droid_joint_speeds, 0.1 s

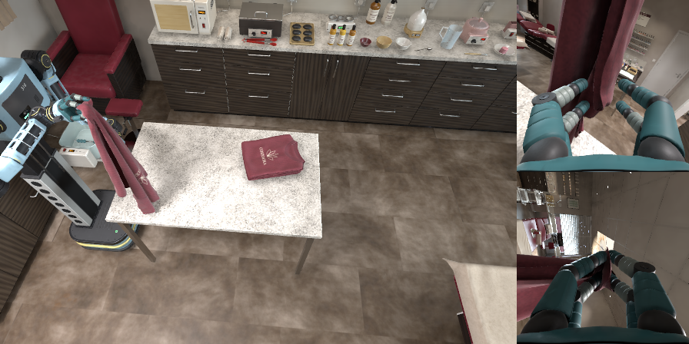R joints 93 56 -83 138 -11 -81 83, 524 -150 740, 94 1 34, -34 9 94, 0, tips 18 -1 131, 19 12 133, -19 8 132, -19 -6 133. L joints 2 -7 -20 92 -108 48 -147, 486 -115 345, 41 -91 -7, -85 -40 34, 40, tips 18 28 131, 19 -28 131, -19 -28 131, -19 28 131. Torso joints 934. Base. Camera 1212 -928 1540, -4 56 -83, 100 8 1

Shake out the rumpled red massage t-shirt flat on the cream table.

[0.00, 0.00, 0.00, 0.00, 0.00, 0.00, 0.00, 1.00, 0.000, 0.000, 0.000, 0.000, 0.000, 0.000, 0.000, 0.000, 0.000, 0.000, 0.000, 0.000, 0.01, -0.08, -0.10, -0.07, -0.07, -0.10, 0.00, 0.63, 0.000, 0.000, 0.000, 0.000, 0.000, 0.000, 0.000, 0.000, 0.000, 0.000, 0.000, 0.000, 0.000, 0.000, 0.000, 0.00]
